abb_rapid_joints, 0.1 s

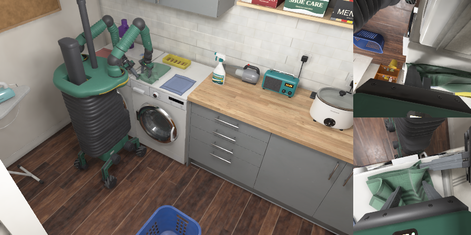R joints 20 41 17 121 1 21 -8, 423 -177 882, 0 21 -98, 0 98 21, 66. L joints -27 55 -6 121 110 51 -173, 372 -122 872, 0 -75 -66, 100 0 0, 0. Torso joints 701. Base. Camera -1197 -1541 2205, 64 40 -66, 54 -84 1
T_ROB_R: MoveAbsJ [20.4,41.1,17.4,120.8,1.4,20.6,-8.4], vmax, fine, tool0;
T_ROB_R: g_MoveTo 65.7;
T_ROB_L: MoveAbsJ [-27.5,54.7,-6.0,121.0,109.6,51.3,-172.7], vmax, fine, tool0;
T_ROB_L: g_MoveTo 0.0;
Set_torso [701.0];
Set_base [0.0,0.0,0.0];

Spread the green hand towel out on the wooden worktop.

T_ROB_R: MoveAbsJ [20.6,41.3,17.5,120.7,1.5,20.6,-8.5], vmax, fine, tool0;
T_ROB_R: g_MoveTo 66.0;
T_ROB_L: MoveAbsJ [-28.5,55.1,-9.0,121.7,108.9,53.4,-172.4], vmax, fine, tool0;
Set_base [0.0,0.2,0.0];
